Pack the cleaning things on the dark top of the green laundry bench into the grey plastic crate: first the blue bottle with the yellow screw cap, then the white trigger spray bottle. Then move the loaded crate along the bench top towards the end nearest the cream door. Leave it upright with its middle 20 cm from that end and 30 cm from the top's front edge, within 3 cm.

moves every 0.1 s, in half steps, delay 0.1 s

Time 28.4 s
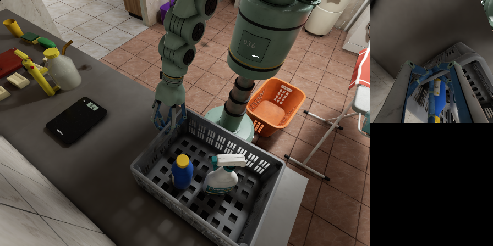C556 R486643339485597481582501442013t500497686i508497688m510514691r490514691l493498689e522533387

R557492428r527464476
R555490426r527464476
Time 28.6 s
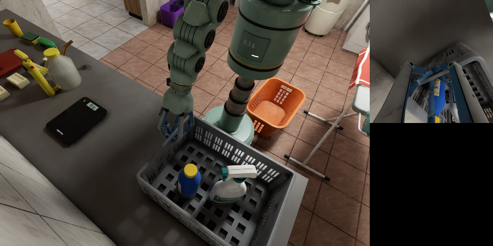C556 R493643332486597481582501442013t500497686i508497688m510514691r490514691l493498689e527534382

R551492428r527464476
R545494432i468511481r527464476
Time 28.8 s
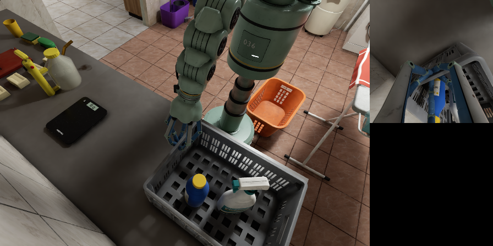C556 R498643324486597481582501442013t500497686i508497688m510514691r490514691l493498689e531536378

R538490444i468511481r527464476
R532486457i468511481r527464476
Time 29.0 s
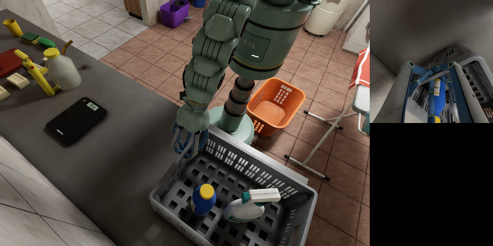C556 R503643318486597481582501442013t500497686i508497688m510514691r490514691l493498689e534540374

R519490477i468511481r527464476
Ri468511481r527464476
